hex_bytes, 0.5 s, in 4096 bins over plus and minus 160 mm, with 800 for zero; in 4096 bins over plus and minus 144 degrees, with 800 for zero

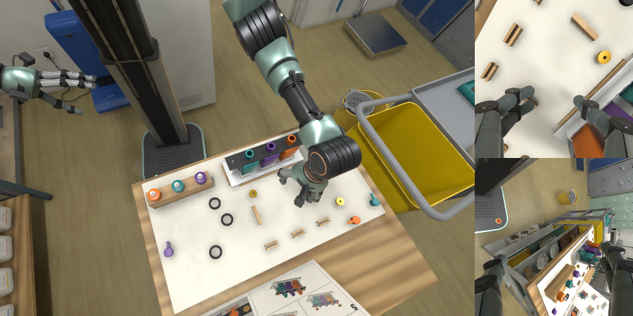R -400 496 376, 74 65 16, 65 -76 10, 126, tips 0 -75 146, 12 74 147, -12 74 147. L 197 597 156, -1 100 1, -85 -1 52, 54, tips 0 36 145, 12 -35 146, -12 -35 146. Base. Camera 692, 5 92 38, 100 -5 0

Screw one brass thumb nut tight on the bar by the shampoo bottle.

7FC8018028008008000008008008008008008008008008007E46889B37FF80179590D800800800800800800800800800800800800
